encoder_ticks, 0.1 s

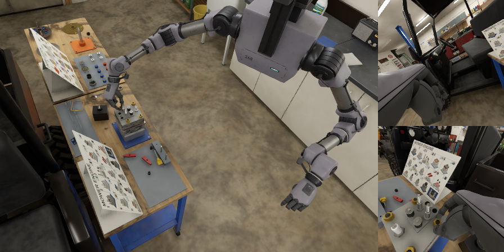R joints -4 58 71 92 -54 -19, 396 -583 172, -11 39 -92, 99 -3 -13, 4, tips 15 33 125, 22 60 125, 5 44 66, -12 42 59, -27 39 54. L joints -24 41 123 23 -36 23, 436 359 270, 32 -14 -94, -94 9 -34, 0, tips 21 -44 80, 20 -47 125, 5 -44 74, -11 -40 66, -27 -37 60. Torso joints 671. Base. Camera 1035 190 1256, -55 -29 -78, -56 83 9
2001,2703,2861,3090,1436,1828,4,15,33,125,22,60,125,5,44,66,-12,42,59,-27,39,54,1770,2515,3449,2312,1642,2312,0,21,-44,80,20,-47,125,5,-44,74,-11,-40,66,-27,-37,60,671,0,0,2048

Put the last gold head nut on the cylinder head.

1990,2705,2870,3086,1450,1847,0,17,40,123,22,54,124,5,44,66,-12,42,59,-27,39,54,1769,2516,3449,2312,1642,2313,0,21,-45,81,21,-47,125,5,-44,74,-11,-40,66,-27,-37,60,671,0,0,2048
